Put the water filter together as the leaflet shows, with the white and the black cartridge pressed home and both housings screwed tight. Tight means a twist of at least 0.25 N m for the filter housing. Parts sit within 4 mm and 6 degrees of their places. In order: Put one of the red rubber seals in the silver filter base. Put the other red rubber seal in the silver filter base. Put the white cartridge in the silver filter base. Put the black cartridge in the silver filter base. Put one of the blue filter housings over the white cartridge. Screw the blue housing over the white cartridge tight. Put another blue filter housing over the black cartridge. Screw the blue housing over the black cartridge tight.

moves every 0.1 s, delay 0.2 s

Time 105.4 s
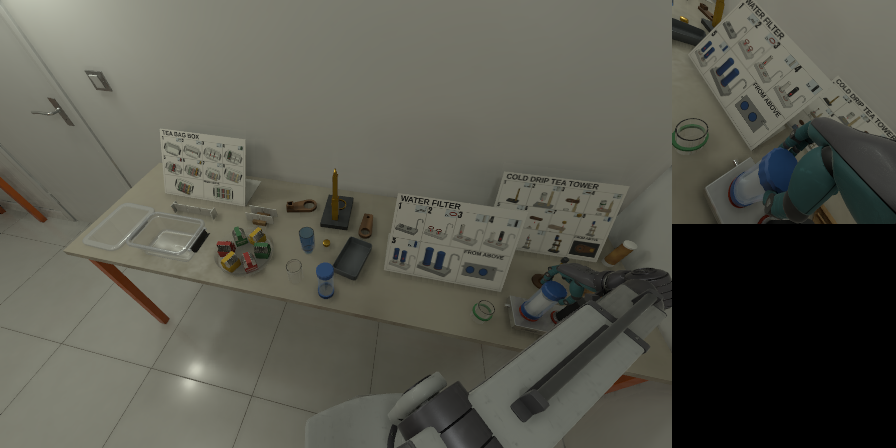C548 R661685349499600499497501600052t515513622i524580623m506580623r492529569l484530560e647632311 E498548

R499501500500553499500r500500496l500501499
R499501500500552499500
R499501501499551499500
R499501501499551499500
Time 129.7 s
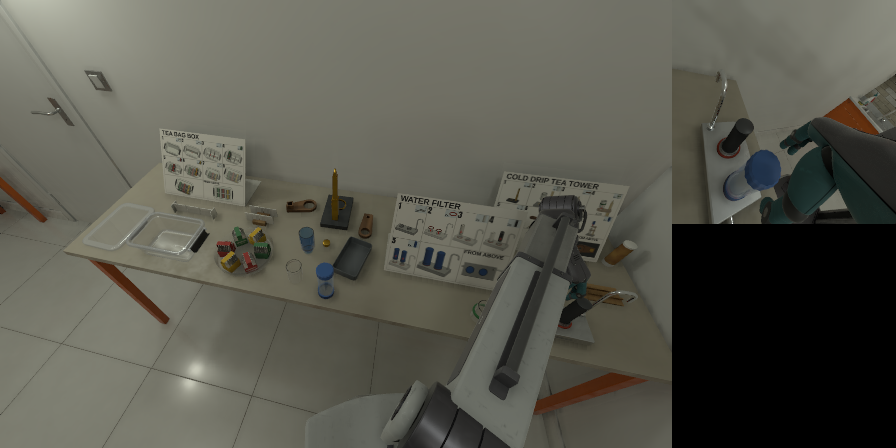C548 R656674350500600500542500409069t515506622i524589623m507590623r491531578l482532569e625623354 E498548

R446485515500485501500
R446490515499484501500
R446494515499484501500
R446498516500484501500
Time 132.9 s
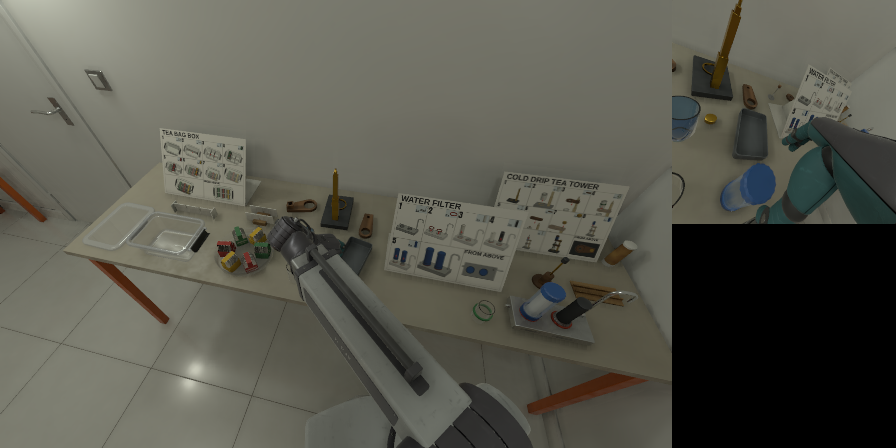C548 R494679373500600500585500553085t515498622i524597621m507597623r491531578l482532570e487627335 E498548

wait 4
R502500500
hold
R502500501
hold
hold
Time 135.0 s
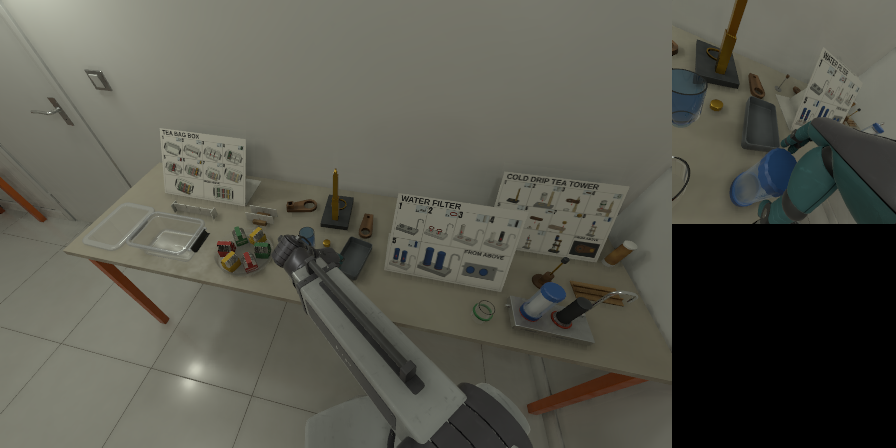C548 R494695373500600500585500553073t515504622i524592622m506592623r491531578l482532570e487640335 E498548

Rt500501500i500497501m500497500r501500500l500500501
Rt500503500i500494501m500495500r500500501
Rt500505500i500492500m500493500
Rt500509500i500491500m500490500
Rt500509500i500492500m500495500
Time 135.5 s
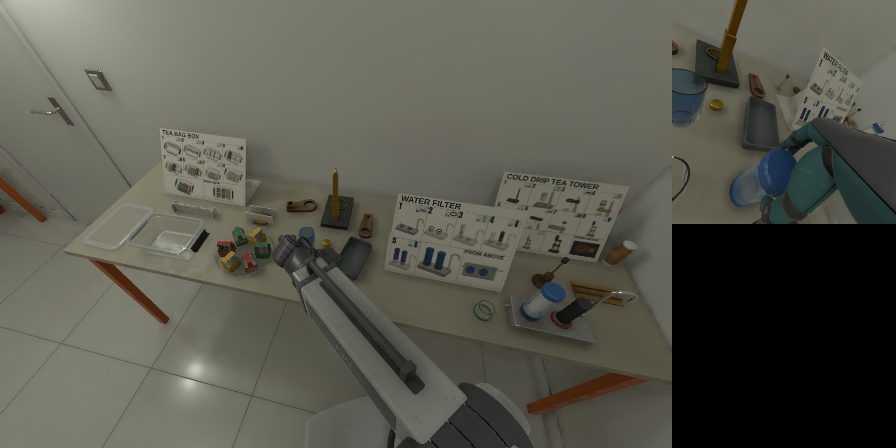C548 R494695373500600500585500553066t515507622i524587623m506588623r492531578l482532570e487640335 E498548

Rt500501500i500504500m500495500
Rt500499500i500501500m500498500r500500499l501500500
Rt500504499i499497500m500496499r500499497l501500498
Rt501509499i499495500m500495499r500499496l502499496
Rr500499496
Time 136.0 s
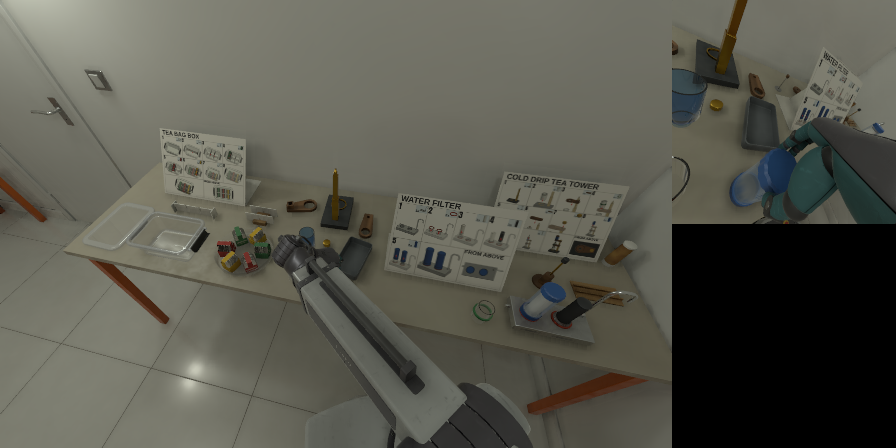C548 R494695373500600500585500553056t515510622i524582623m506581623r491531578l482532571e487640335 E498548

Rt500510499i500495500m500493499r500499496l502500496
Rr500499496l502500496
Rr500499496l501499496
Rr500499496l501499496
R501499501t500513498i499494499m500492498r500499496l501499496
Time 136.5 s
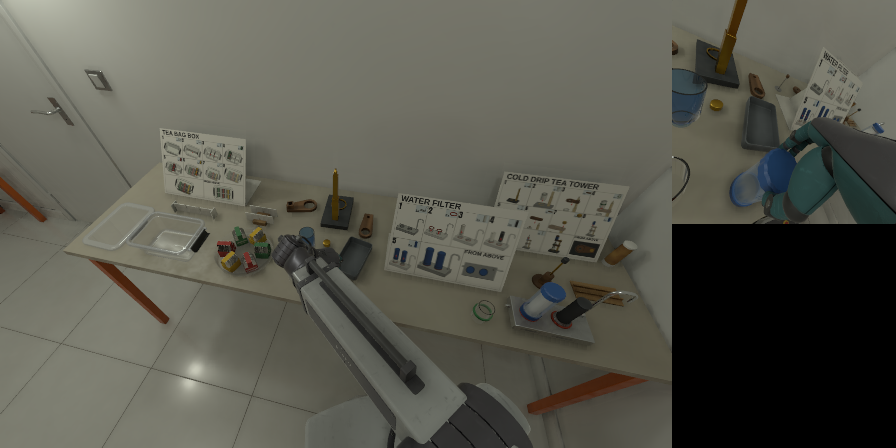C548 R494695373500600500585500553053t515512622i524580623m506580623r492530573l483531564e487640335 E498548

R501493501t501520496i499490499m500488497r500499496
R502485502t501521496r500499496l500500498
R506474503t501523495i499488499m499486497r500500496l500501499
R512464505r500500496l500501499
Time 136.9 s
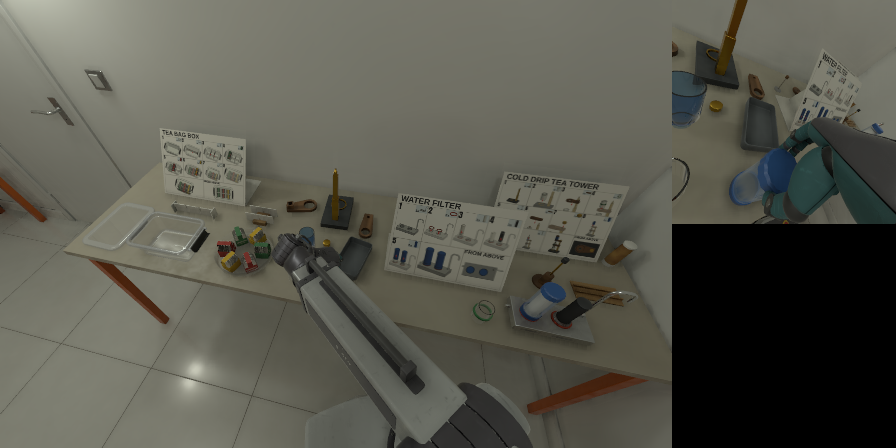C548 R494693373500600500585500553052t515513622i524580623m507579623r492528569l484530559e487639335 E498548

R523463511500502500500
R534468517
R542473520500502500500
R546474521500502499500m500486497r500501497
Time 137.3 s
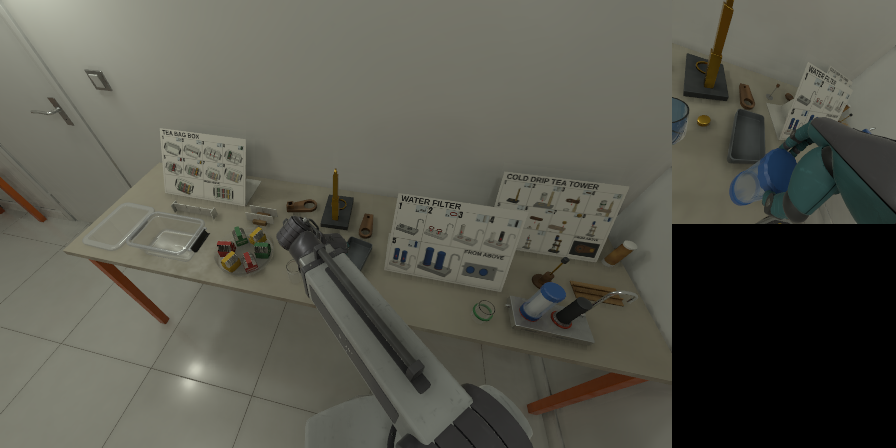C548 R501679376500600500585500552052t515513622i524580623m506579623r492528566l483531557e491629337 E498548

R548475522500502499500
R548477523
R549478521
R550478518
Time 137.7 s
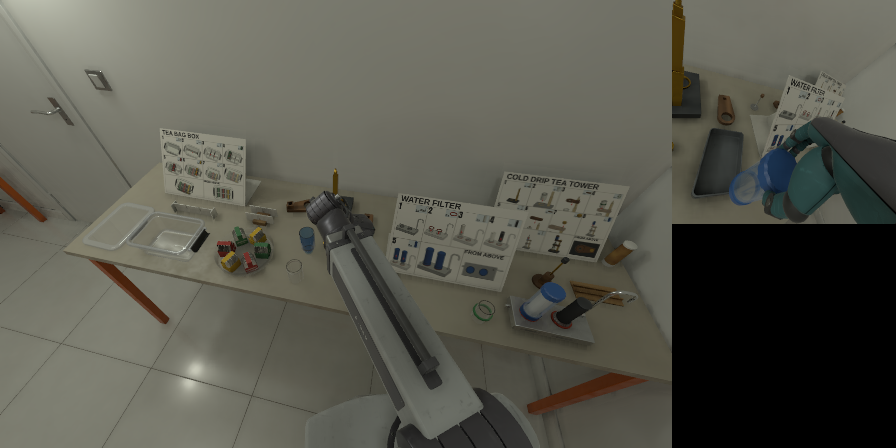C548 R520668385500600500587501550052t515513622i524580623m506579623r492529564l483531557e506619344 E498548

R550479515500499500500
R549481514501497500500
R551482512501495499500
R553482511501494499500
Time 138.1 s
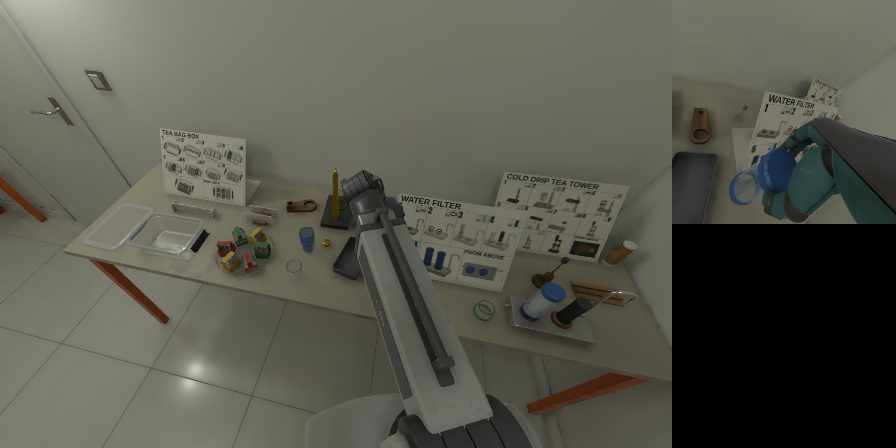C548 R541659392499600499586501551052t515513622i524580623m506579623r492529564l483531557e522612350 E498548

R554483507500493499500
R552484504500492499500
R552485501500491499500
R552485500501490500500
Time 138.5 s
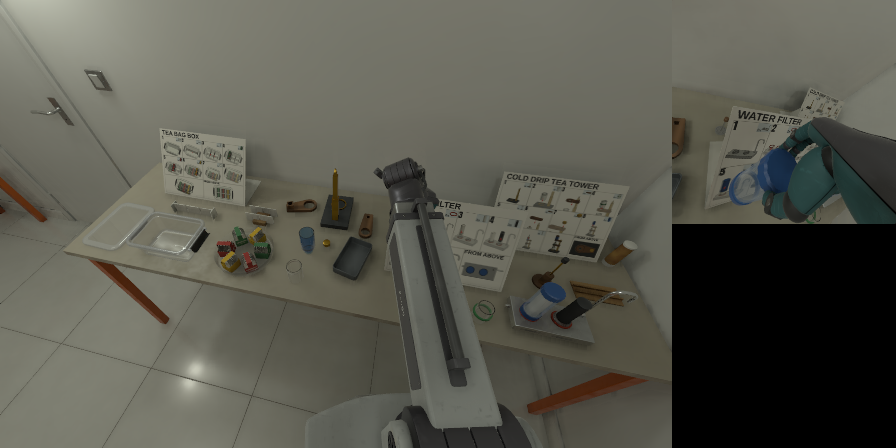C548 R563651395499600499581501559051t515513622i524580623m506579623r492529564l483531557e541606352 E498548

R552486496501489500500
R553487492501489499500
R553488489500488499500
R553489487500488499500
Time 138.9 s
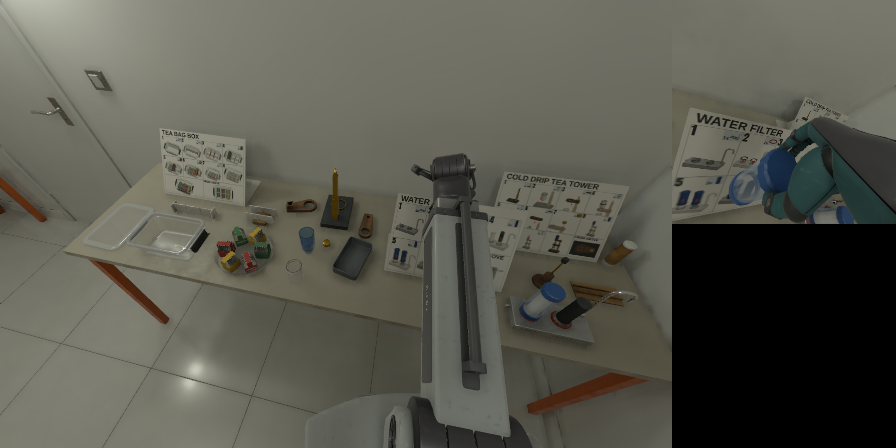C548 R585645394499600500571501571051t515513622i524580623m506579623r492529564l483531557e561601349 E498548

R553490485500488500500
R549492485500489500500
R532495490500494499500
R511499497500498499500
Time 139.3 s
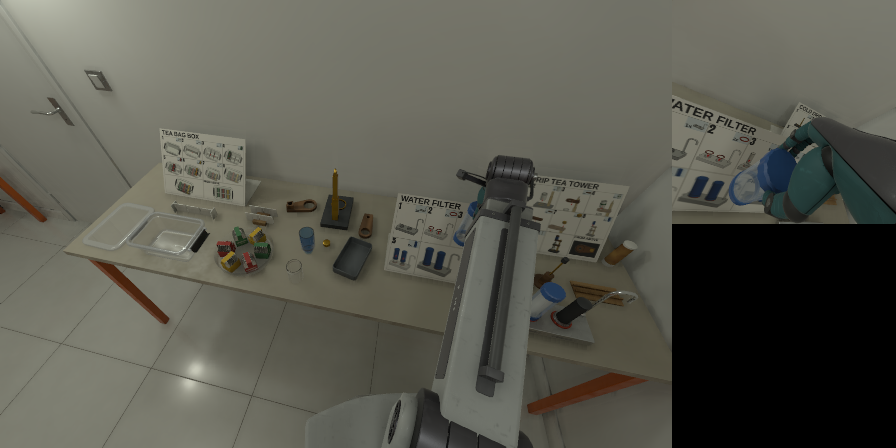C548 R607640388499600500557501582051t515513622i524580623m506579623r492529564l483531557e582597342 E498548

hold
Rt500522495l501500500
hold
R500500501
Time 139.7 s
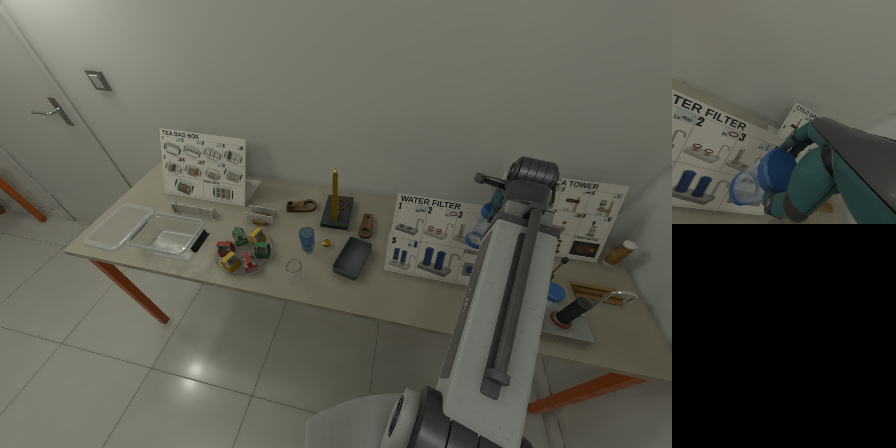C548 R612640386500600500554500584051t515513622i524580623m506579623r492529564l483531557e589596339 E498548

hold
R499500501
hold
hold
hold
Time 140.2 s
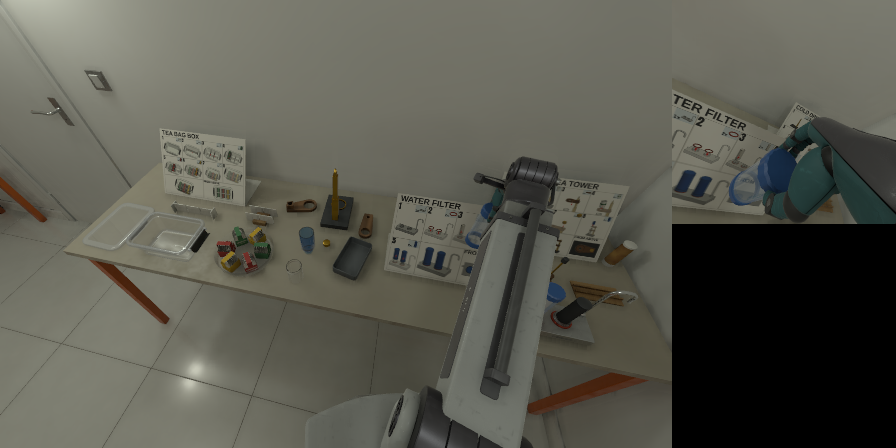C548 R612640386500600500554500584051t515513622i524579623m506579623r492529564l483531556e589596339 E498548

R521498492500495500500
R541496483500491500500
R551496478500489500500
R551497478500489500500
R549498477500489500500
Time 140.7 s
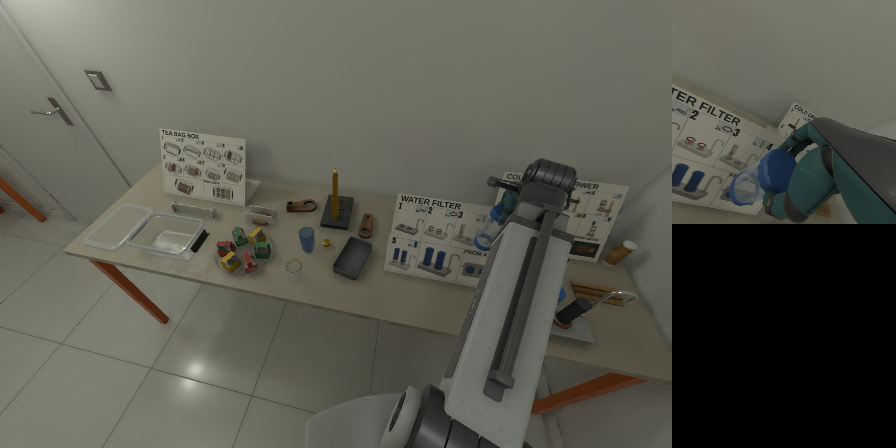C548 R620639382500600500548500588051t515513622i524579623m506579623r492529564l483531556e597595336 E498548

R548498476500490500500
R549498476500490500500
R549499476500490499500
R549499476499490499500
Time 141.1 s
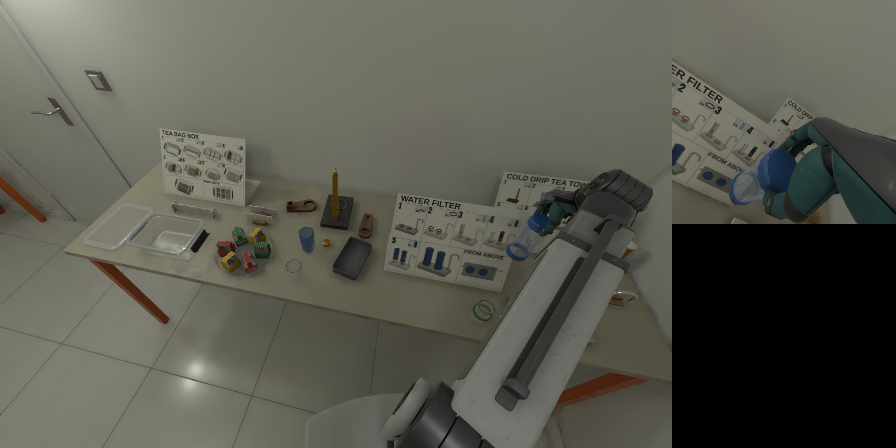C548 R641638372500600500533500594051t515513622i524579623m506579623r492529564l483531556e619594328 E498548

R547500477499491500500
R548502475500490500500
R546506473500490500500
R542514472499490499500
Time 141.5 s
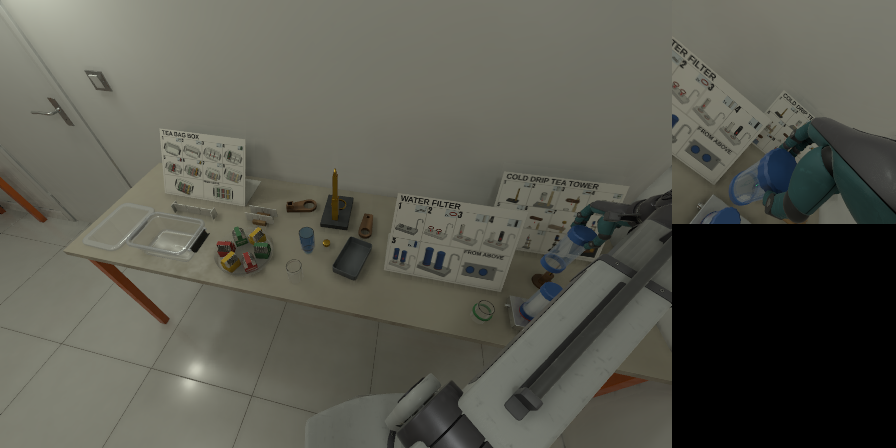C548 R662638361500600500519500598051t515513622i524579623m506579623r492529564l483531556e641594320 E498548

R536521472499490499500
R523524476500492500500
R512524481500494500500
R504519488499496499500
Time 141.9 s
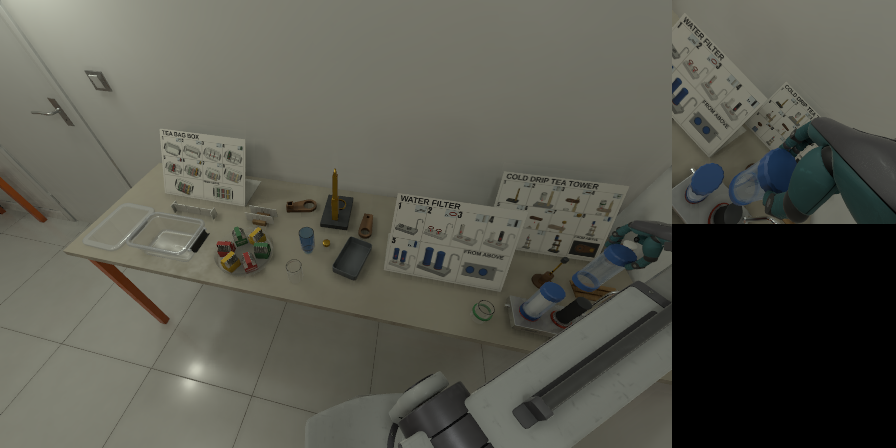C548 R680643349500600500503500600051t514513622i524579623m506579623r492529564l483531556e661598311 E498548

R500512495499497500500
R499506499
R499502500
hold
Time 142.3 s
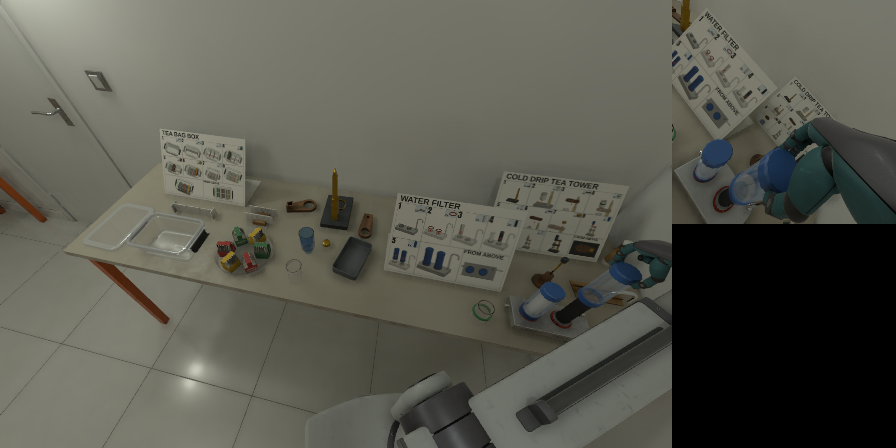C548 R684652343500600500496500600051t514513622i524579623m506579623r492529564l483531556e665605306 E498548

R500500501
hold
hold
R499499502
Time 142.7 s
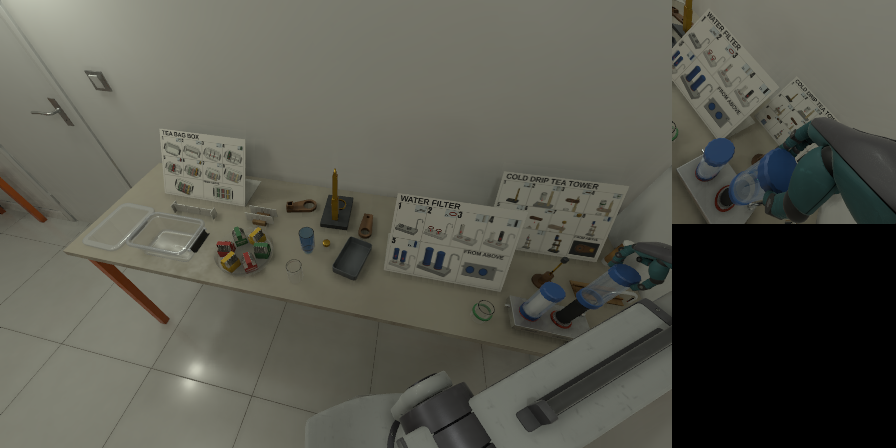C548 R684653343500600500496500600051t514513622i524579623m506579623r492529564l483531556e666605306 E498548

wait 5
R499499501
hold
hold
hold
R500504501
R501509500
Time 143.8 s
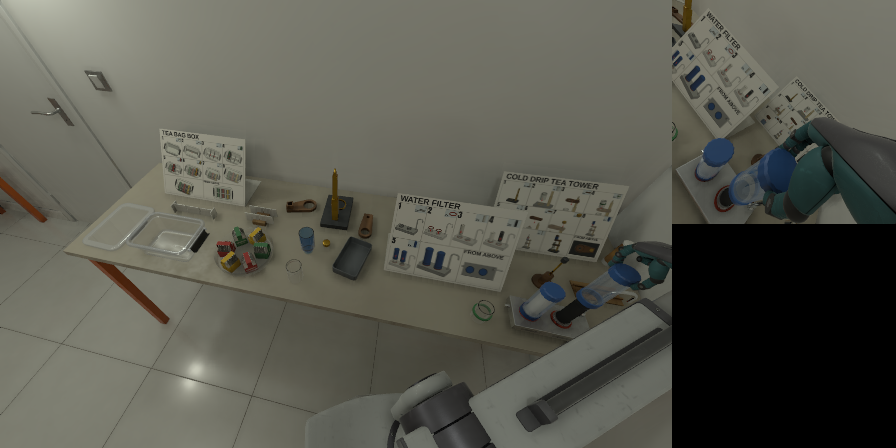C548 R684652343500600500496500600051t514513622i524579623m506579623r492529564l483531556e666605306 E498548

R501517500
R501524500
R500534501t502522495
R499539501
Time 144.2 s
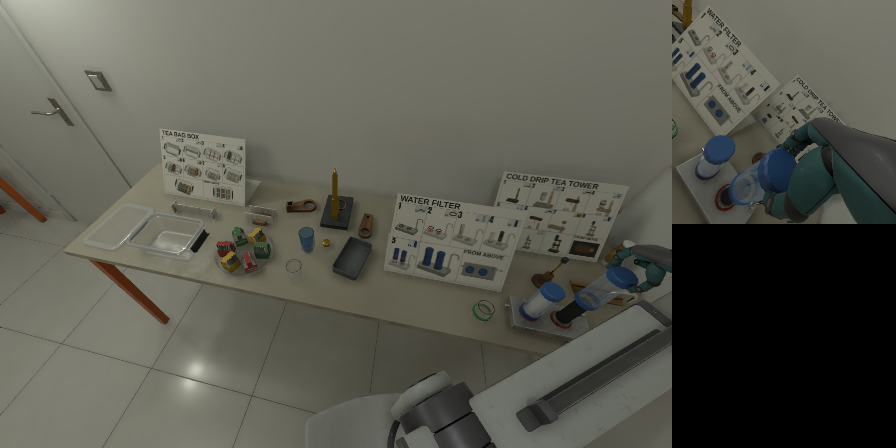C548 R684656343500600500496500600051t514513622i524579623m506579623r492529564l483531556e666609306 E498548

R499539501
R499536501
R499527501
R499517502
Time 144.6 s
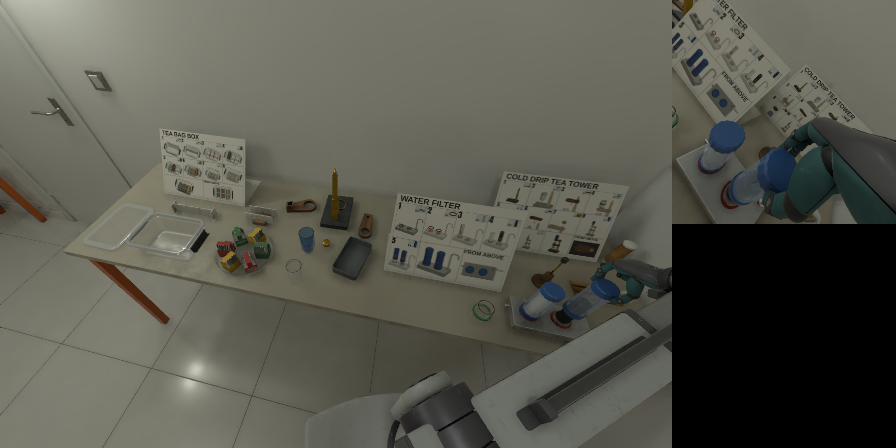C548 R684672343499600500496500600051t515513622i524579623m506579623r492529564l483531556e666622306 E498548

R499511502
R499508501
R500507500
R500506500
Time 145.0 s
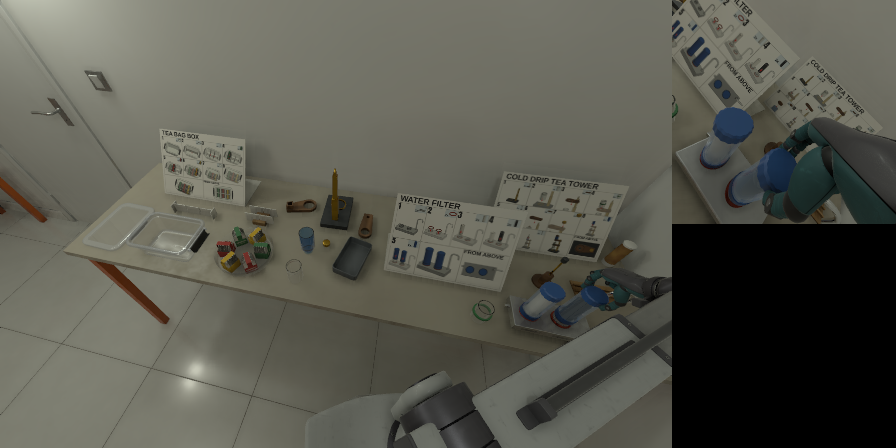C548 R684681343500600500496500600051t515513622i524579623m506579623r492529564l483531556e666630306 E498548

R500504501
R500503500
R500503500
hold
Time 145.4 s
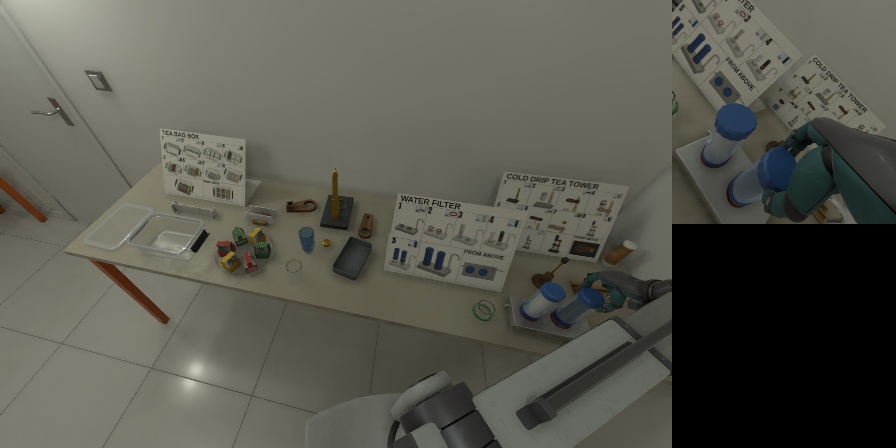C548 R685684343500600500496500600051t516514622i524581623m506579623r492529564l483531556e666632306 E498548

Rt499521496i498486499m501485497
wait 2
R499502500500507500500t498519496i499487499m500486497
R497501501500518500500
R497501501500534500500t499517496i499488499m500487497
R498501500499548500500t502516497i498489499m500487497
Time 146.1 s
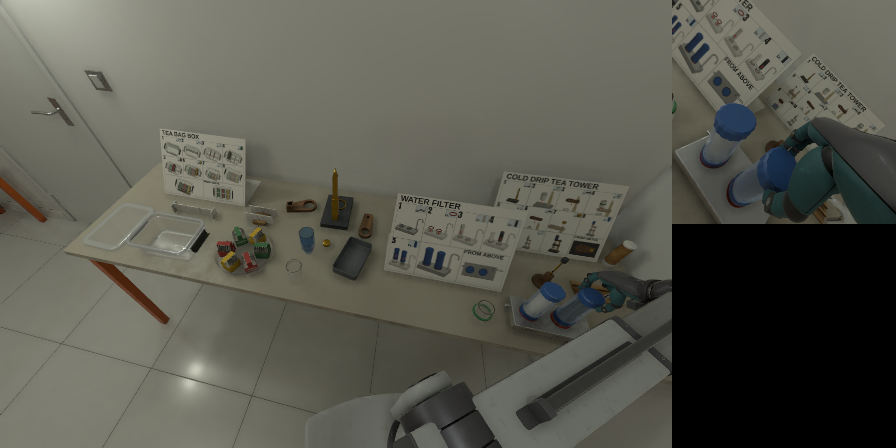C548 R685684343500600500500500600051t515514622i524580623m507580623r492529564l483531556e666632306 E498548

R498501500499555499500t503516497
R498502500500556499500t504515497
R498502500500555499500i498490499
R498502501499554499500
